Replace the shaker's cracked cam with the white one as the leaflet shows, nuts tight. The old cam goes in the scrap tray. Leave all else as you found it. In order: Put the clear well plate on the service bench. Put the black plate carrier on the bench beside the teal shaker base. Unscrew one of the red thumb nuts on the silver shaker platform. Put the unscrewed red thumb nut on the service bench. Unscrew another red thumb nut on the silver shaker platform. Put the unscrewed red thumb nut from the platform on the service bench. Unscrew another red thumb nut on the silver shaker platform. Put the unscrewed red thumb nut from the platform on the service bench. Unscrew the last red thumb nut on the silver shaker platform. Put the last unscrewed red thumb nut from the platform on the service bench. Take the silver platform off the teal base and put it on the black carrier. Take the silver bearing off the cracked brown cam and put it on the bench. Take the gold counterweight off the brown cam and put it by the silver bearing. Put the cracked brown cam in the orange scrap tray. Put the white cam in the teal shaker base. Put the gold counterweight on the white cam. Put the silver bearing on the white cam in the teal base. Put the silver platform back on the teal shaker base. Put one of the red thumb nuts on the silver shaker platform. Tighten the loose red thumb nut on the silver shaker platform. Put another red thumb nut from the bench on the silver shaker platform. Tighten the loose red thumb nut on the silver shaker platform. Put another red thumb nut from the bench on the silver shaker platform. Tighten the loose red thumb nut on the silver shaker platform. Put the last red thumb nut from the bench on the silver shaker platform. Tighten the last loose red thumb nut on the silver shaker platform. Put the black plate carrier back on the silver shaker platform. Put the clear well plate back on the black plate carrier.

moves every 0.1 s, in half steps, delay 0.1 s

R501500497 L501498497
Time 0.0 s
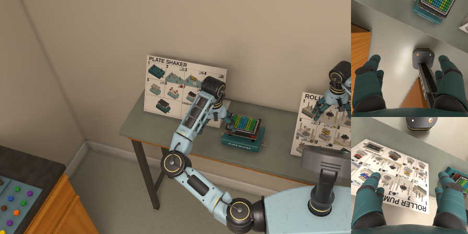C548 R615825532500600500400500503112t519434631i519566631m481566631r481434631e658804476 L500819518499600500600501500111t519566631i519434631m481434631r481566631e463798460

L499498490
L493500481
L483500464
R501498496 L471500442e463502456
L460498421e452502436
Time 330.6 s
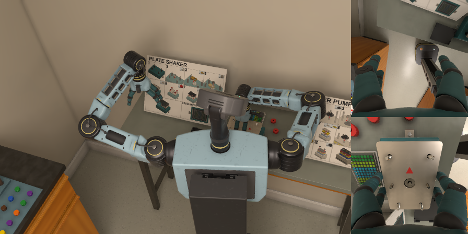C548 R531882568500600499460499408106t519440631i519561631m481561632r481439632e595814530 L426819564499600500599501489111t519566631i519434631m481434631r481566631e382800512

Rt500497500
hold
hold
R502484499
R502466499501496502500
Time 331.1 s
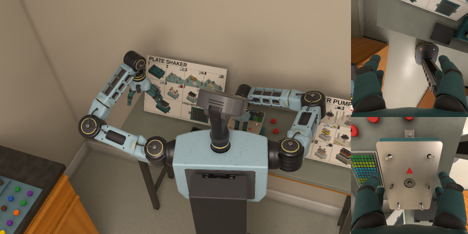C548 R531882568500600499460499408112t519434631i519566631m481566631r481434632e595814530 L426819564499600500599501489111t519566631i519434631m481434631r481566631e382800512

R511448504501478502500
R521442508500456500500
R538454515500422500500
R552472521500394500500
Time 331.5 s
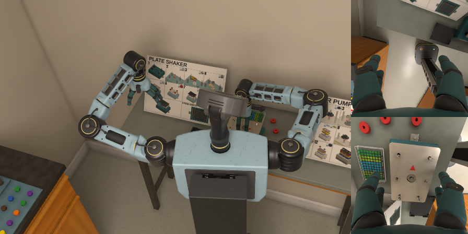C548 R533873569500600500475499403112t519434631i519566631m481566631r481434632e597811529 L426819564499600500599501489111t519566631i519434631m481434631r481566631e382800512

R561488526500372500500e525486483
R567496530500362500500
R569500529502358499500
R567500530502358499500
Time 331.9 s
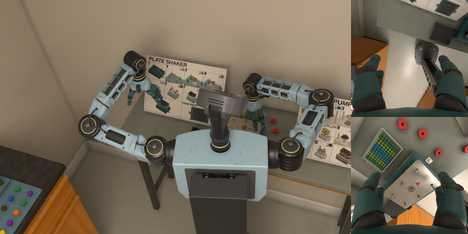C548 R543871574500600499547499412112t519434631i519566631m481566631r481434632e601808526 L426819564499600500599501489111t519566631i519434631m481434631r481566631e382799512

R567500530502358499500
R566500531500358500500
R567500530500358500500
R567500530500358500500
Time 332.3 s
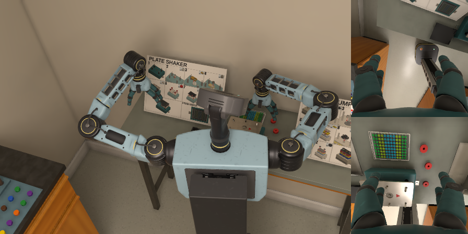C548 R556871580500600499599500486112t519434631i519566631m481566631r481434632e605809523 L426819564499600500599501489111t519566631i519434631m481434631r481566631e382799512

R569498529502358499500
R569500529502358499500
R567502528502362499500
R561510526500370500500e503500496
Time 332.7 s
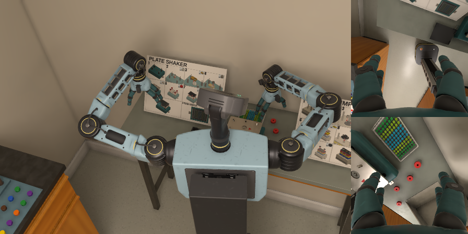C548 R568872586501600500577500563112t519434631i519566631m481566631r481434632e607809521 L426819564499600500599501489111t519566631i519434631m481434631r481566631e382799512

R548534521500394500500
R536562514500422500500
R520590506502454499500
R510600502
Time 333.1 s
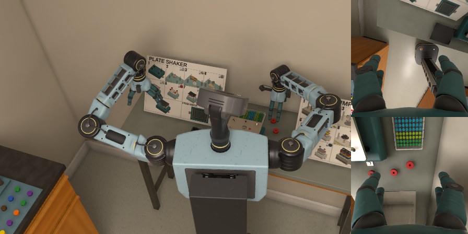C548 R575880590500600500535500593112t519434631i519566631m481566631r481434632e606812522 L426819564499600500599501489111t519566631i519434631m481434631r481566631e382799512

R504584498
R501558497
R500530496
hold
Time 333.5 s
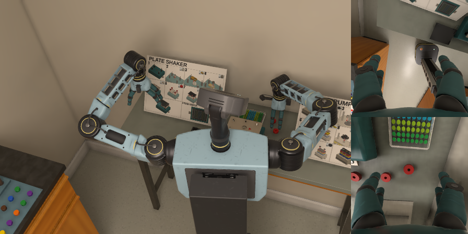C548 R576892590501600500533500595112t519434631i519566631m481566631r481434632e605817523 L426819564499600500599501489111t519566631i519434631m481434631r481566631e382799511

R499502498
hold
hold
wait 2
R501500497t500506500i500494500m500494500r500506500
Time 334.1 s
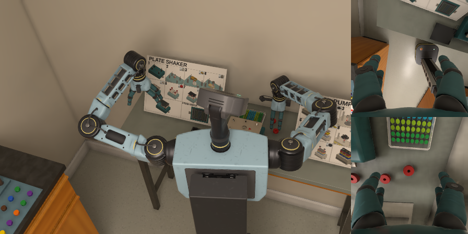C548 R575893590501600500533499594112t519434631i519566631m481566631r481434632e605818523 L426819564499600500599501489111t519566631i519434631m481434631r481566631e382799512

Rt500512500i500488500m500488500r500512500
R500504496t500512500i500488500
R500504496t500511500i500489500m500490499r500509499
R500506496t500511500i500489500m500490499r500509499
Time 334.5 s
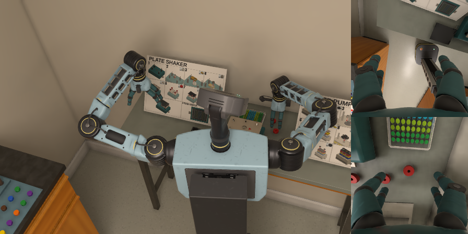C548 R575893590501600501533499594093t519446631i519555631m481555632r481445632e605818523 L426819564499600500599501489111t519566631i519434631m481434631r481566631e382799512

R501508497t500511500i500489500m500490500r500510500
R501518497t500511500i500489500m500489500r500511500
R501528497t500511500i500489500m500488500r500511500
R501528497t500511500i500489500m500489500r500511500
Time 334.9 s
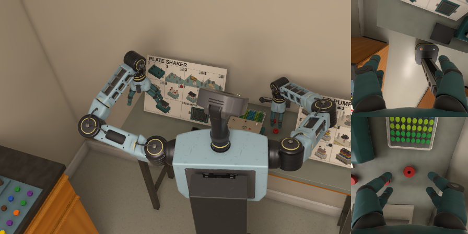C548 R575895590501600500533499594068t519459631i519543632m481544631r481456632e604818523 L426819564499600500599501489111t519566631i519434631m481434631r481566631e382799512

R501524497t500512500i500489500m500489500r500511500
Rt500505500i500489500m500489500r500512500
Rt500505500i500495500m500495500r500505500
Ri500495500m500495500r500506500
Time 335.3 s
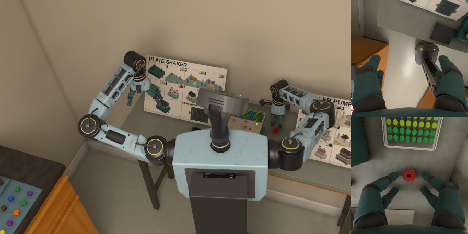C548 R575899590501600500533499594044t519470631i519531632m481531631r481469632e603821523 L426819564499600500599501489111t519566631i519434631m481434631r481566631e382799512

Rt500505499i500494499m500495499r500505499
Rt500510497i500485496m500485496r500515496
Rt500500499i500499500m500499500r500501500
Rt500509501i500491501m500491501r500510501
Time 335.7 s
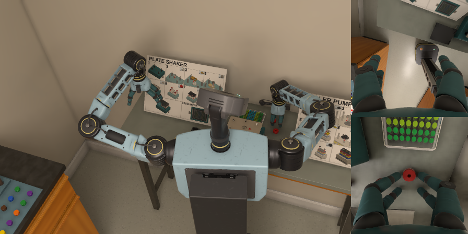C548 R575899590501600501533499594028t519478630i519522630m481522630r481478630e603821523 L426819564499600500599501489111t519566631i519434631m481434631r481566631e382799511

Rt500502501i500498501m500498501r500502501
Ri500496500m500496500r500504500
Rt500501500m500498500r500502500
Rt500505499i500494498m500495498r500506498
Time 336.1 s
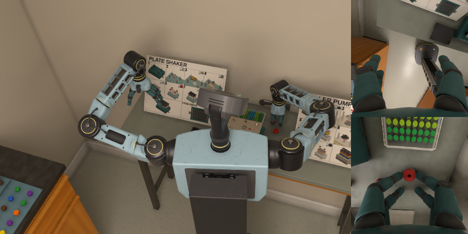C548 R575899590501600501533499594024t519480631i519520631m481519631r481481631e603821523 L426819564499600500599501489111t519566631i519434631m481434631r481566631e382799512

Rt500506499i500492498m500494498r500507498
hold
hold
Rm500498500
